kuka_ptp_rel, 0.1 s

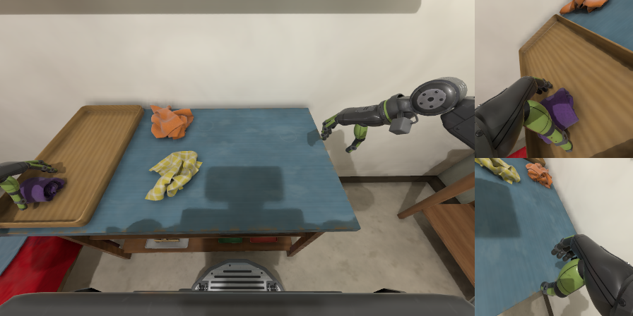R joints 66 73 -59 106 95 -64 -16, 466 -301 903, 0 0 -100, 71 71 0, 60, tips 15 9 124, 21 84 125, 4 84 125, -13 85 122, -28 86 109. L joints 81 101 -100 85 110 -38 -27, 364 619 805, 0 0 -100, -100 0 0, 96, tips 15 17 121, 21 -110 122, 4 -111 123, -13 -112 119, -28 -108 100. Torso joints 328. Base. Head 0 51. Camera 96 1 1290, 62 0 -78, 0 -100 0

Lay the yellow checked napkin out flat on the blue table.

R: PTP_REL {A1 -0.05, A2 0.01, A3 -0.02, A4 0.00, A5 -0.01, A6 0.05, A7 -0.02}
R: GRIP(59.9)
L: PTP_REL {A1 0.06, A2 0.47, A3 1.53, A4 0.74, A5 -1.05, A6 -1.42, A7 1.15}
L: SET_little({little_x 0.3, little_y -1.0, little_z -1.1})
